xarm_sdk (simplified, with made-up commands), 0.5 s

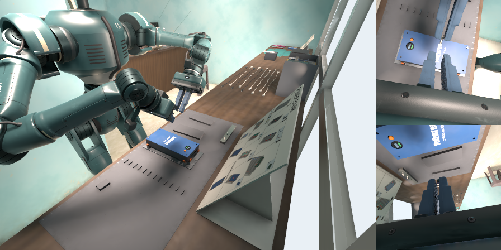R 435 -53 152, 0 66 -75, -100 0 1, 5. L 437 3 165, 0 -65 -76, -100 -1 1, 11. Base. Camera 754 -465 462, -43 72 -54, 85 52 2
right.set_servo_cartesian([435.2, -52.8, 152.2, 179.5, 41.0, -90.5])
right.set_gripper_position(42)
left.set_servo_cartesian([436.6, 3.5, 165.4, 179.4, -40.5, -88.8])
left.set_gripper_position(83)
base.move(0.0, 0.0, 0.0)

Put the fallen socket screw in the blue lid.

right.set_servo_cartesian([438.2, -59.8, 156.1, 188.9, 38.6, -75.5])
right.set_gripper_position(0)
left.set_servo_cartesian([502.4, 71.4, 156.2, 166.0, -17.4, -48.1])
left.set_gripper_position(115)
base.move(0.1, 0.0, 0.0)
